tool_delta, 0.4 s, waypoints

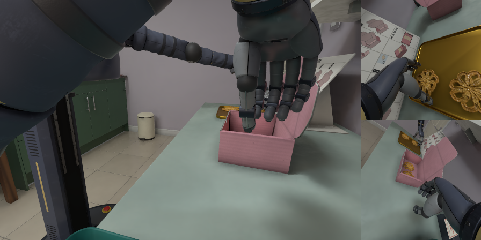R 103 59 238, 5 100 7, 63 -9 77, 36, tips 15 21 124, 22 72 126, 4 72 125, -12 73 122, -28 75 109. L 377 172 896, 1 100 -1, -32 1 95, 96, tips 15 11 124, 21 -104 125, 4 -104 125, -13 -104 122, -28 -103 103. Base. Camera 1011, 0 27 96, 100 -1 0

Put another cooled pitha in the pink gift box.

R500500500500500500501t500500500i500500500m500500500r500499500l500500500 L501500512500500501499t500499500i500500500m500500500r500500500l500500500 B500500500
